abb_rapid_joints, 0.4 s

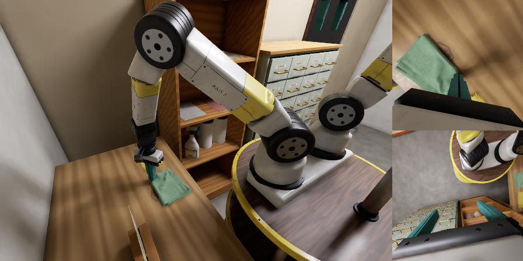R joints -27 -23 -23 90 -19 111 -1, 296 -298 1350, 0 0 -100, 0 100 0, 110. L joints 58 39 19 116 -44 27 -55, 420 465 779, 0 0 -100, 78 63 0, 2. Camera -147 581 1363, 73 -44 -53, -51 -86 1
T_ROB_R: MoveAbsJ [-27.1,-22.9,-22.8,90.5,-19.0,110.6,-0.8], vmax, fine, tool0;
T_ROB_R: g_MoveTo 110.0;
T_ROB_L: MoveAbsJ [57.8,38.9,18.9,115.7,-44.0,27.1,-55.2], vmax, fine, tool0;
T_ROB_L: g_MoveTo 2.0;

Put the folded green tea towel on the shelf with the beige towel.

T_ROB_L: MoveAbsJ [62.6,29.3,24.8,121.0,-37.4,31.3,-59.9], vmax, fine, tool0;
T_ROB_L: g_MoveTo 3.0;
